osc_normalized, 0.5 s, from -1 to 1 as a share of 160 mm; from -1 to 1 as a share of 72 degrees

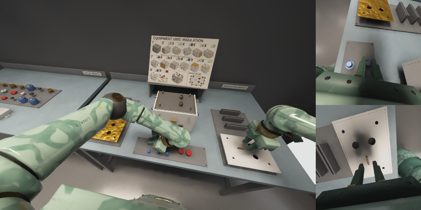R 413 -364 88, 0 -1 -100, -100 -1 0, 26. L 380 104 20, 12 70 -70, 99 -17 0, 15. Base. Camera 128 14 573, 69 12 -71, 18 -98 0

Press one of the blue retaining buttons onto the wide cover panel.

[0.000, 0.000, 0.000, 0.000, 0.000, 0.000, 0.53, 0.005, -0.020, 0.124, -0.014, -0.030, 0.013, 1.00, 0.000, 0.000, 0.000]
